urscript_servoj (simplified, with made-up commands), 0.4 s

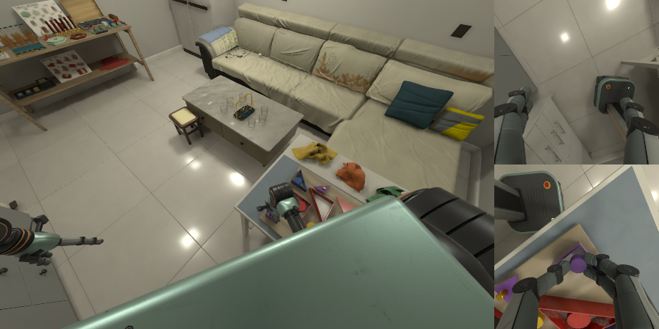R joints -19 -3 108 -3 -87 1, 314 -222 848, 2 0 -100, 100 -4 2, 17, tips 0 -17 145, 12 17 147, -12 17 146. L joints -15 71 105 68 -81 104, 380 492 1029, 0 0 -100, 0 -100 0, 126, tips 0 75 145, 12 -74 147, -12 -74 147. Torso joints 885. Base. Head -20 56. Camera 119 -22 1635, 53 -19 -83, -34 -94 0
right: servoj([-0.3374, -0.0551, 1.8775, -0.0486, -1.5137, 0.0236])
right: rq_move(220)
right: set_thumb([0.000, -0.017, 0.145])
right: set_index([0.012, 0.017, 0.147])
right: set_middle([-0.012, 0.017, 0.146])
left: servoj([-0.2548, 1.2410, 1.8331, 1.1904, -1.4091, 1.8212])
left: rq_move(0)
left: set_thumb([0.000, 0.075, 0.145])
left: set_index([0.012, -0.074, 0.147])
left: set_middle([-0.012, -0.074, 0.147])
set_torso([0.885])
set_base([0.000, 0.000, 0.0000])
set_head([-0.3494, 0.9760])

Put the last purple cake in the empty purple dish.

right: servoj([-0.3362, -0.0565, 1.8558, -0.0501, -1.4922, 0.0245])
right: rq_move(250)
right: set_thumb([0.000, -0.011, 0.143])
right: set_index([0.012, 0.013, 0.145])
right: set_middle([-0.012, 0.013, 0.145])
set_base([0.000, 0.000, 0.0001])
